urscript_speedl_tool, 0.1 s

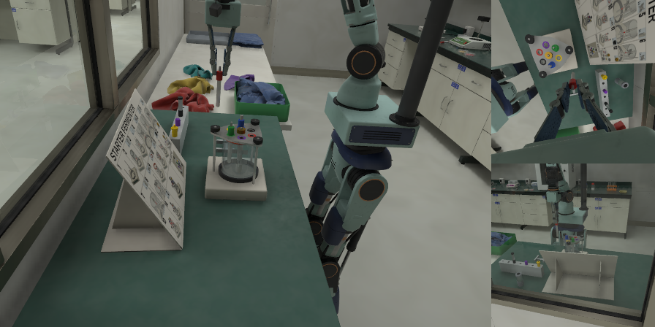R -53 293 1058, -1 100 0, -100 -1 -8, 18. Base. Camera 642, 4 50 87, 100 -8 0

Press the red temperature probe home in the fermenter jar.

speedl(in_tool([0.170, -0.154, -0.045, 0.00, 0.00, -0.42]), a=5)
rq_move(255)
set_base([0.000, 0.000, 0.00])
